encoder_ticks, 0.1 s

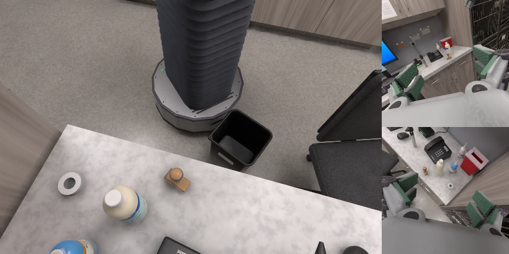R joints 70 130 -39 128 -73 68 21, 383 -545 1306, 66 -16 -73, -21 -98 2, 112. L joints 7 21 7 129 -84 75 -42, 474 118 1168, 26 -96 -7, -96 -26 -3, 112. Torso joints 368. Camera 787 -484 1458, -38 21 -90, 48 88 0
2843,3524,1600,3501,1213,2820,2292,112,2131,2284,2125,3515,1093,2898,1568,112,368

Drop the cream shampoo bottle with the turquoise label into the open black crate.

2842,3523,1601,3500,1213,2821,2292,101,2131,2284,2124,3514,1092,2898,1568,112,368
